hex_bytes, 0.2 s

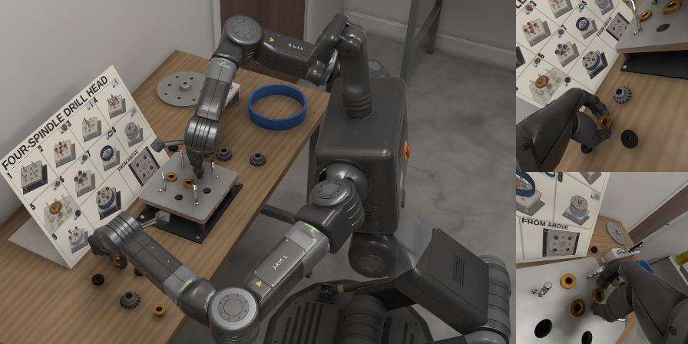R -154 1311 1414, 5 100 2, -20 -1 98, 35, tips 15 21 124, 24 71 125, 6 72 125, -10 40 62, -22 39 56. L -325 1368 1164, 0 100 0, 53 0 -85, 20, tips 15 -28 124, 24 -62 126, 6 -63 125, -10 -43 56, -22 -42 51. Camera 1391, 0 68 73, 100 0 0

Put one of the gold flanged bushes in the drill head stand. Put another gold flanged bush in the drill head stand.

800800800800800800A2D8008008007F480E7FF8008008008018018147FE800813800800800800800800F1E800800800800800800800800800800800800800800800
